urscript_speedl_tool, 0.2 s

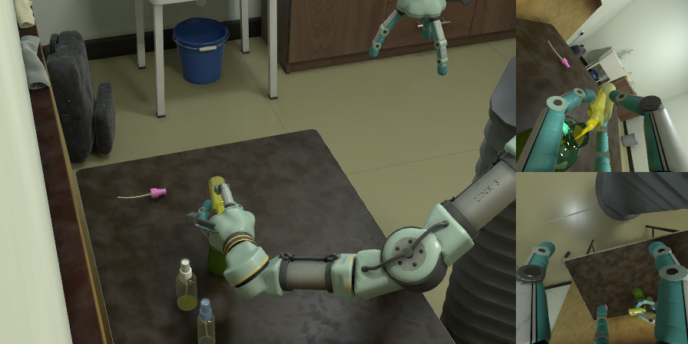R 330 796 1402, 0 100 0, -46 0 -89, 142, tips 0 -82 147, 71 41 147, -71 41 147. L -59 1005 1173, -27 12 95, 2 -99 13, 28, tips 0 21 146, 18 -10 146, -22 -13 146. Camera 1146, 1 62 78, 100 -2 0

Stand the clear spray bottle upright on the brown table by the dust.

speedl(in_tool([0.000, 0.000, 0.000, 0.00, 0.00, 0.00]), a=5) # right
rq_move(0) # right
set_thumb([0.000, 0.000, 0.000]) # right
set_index([0.000, 0.000, 0.000]) # right
set_middle([0.000, 0.000, 0.000]) # right
speedl(in_tool([-0.004, -0.020, 0.007, 0.58, -0.03, 0.07]), a=5) # left
rq_move(232) # left
set_thumb([0.000, 0.000, 0.000]) # left
set_index([0.000, 0.000, 0.000]) # left
set_middle([0.000, 0.000, 0.000]) # left
